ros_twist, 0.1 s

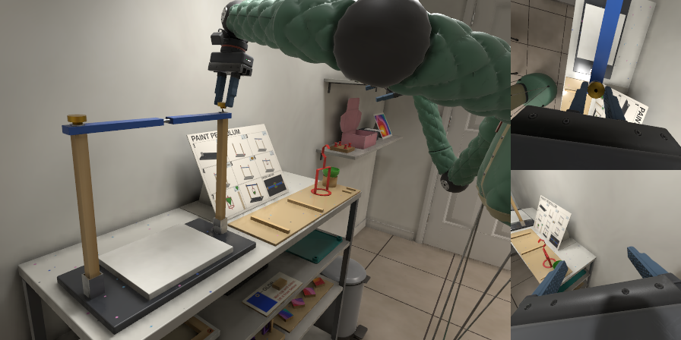R 573 -517 407, 84 43 -34, 54 -76 36, 110. L 831 374 391, 4 22 -97, 98 -20 0, 29. Base. Camera 379 1115 465, 41 -87 -28, -90 -44 6

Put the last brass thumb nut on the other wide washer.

right_twist: {linear: {x: 0.000, y: 0.000, z: 0.000}, angular: {x: 0.00, y: 0.00, z: 0.00}}
right_gripper: {position: 0.110}
left_twist: {linear: {x: -0.003, y: 0.005, z: -0.017}, angular: {x: 0.00, y: 0.00, z: 0.00}}
left_gripper: {position: 0.016}
cmd_vel: {linear: {x: 0.000, y: 0.000}, angular: {z: 0.00}}
